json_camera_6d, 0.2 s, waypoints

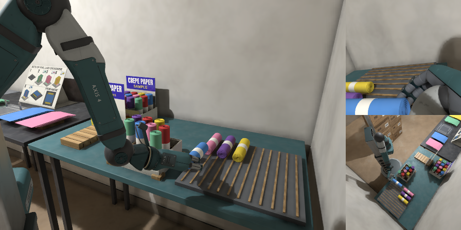R 51 149 698, 42 28 87, 89 9 -46, 33, tips 15 23 124, 21 71 125, 4 71 125. Base. Camera 432, 0 -95 -32
{"arm": {"position": [0.051, 0.149, 0.698], "rotation": [0.208, -0.956, 0.208, 0.885, 0.094, -0.456], "gripper": 0.033, "thumb": [0.015, 0.023, 0.124], "index": [0.021, 0.071, 0.125], "middle": [0.004, 0.071, 0.125]}, "base": [0.000, 0.000, 0.000]}

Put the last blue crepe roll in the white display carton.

{"arm": {"position": [0.051, 0.133, 0.698], "rotation": [0.210, -0.956, 0.206, 0.883, 0.095, -0.459], "gripper": 0.019, "thumb": [0.017, 0.040, 0.120], "index": [0.020, 0.059, 0.122], "middle": [0.004, 0.064, 0.123]}, "base": [0.000, 0.000, 0.000]}
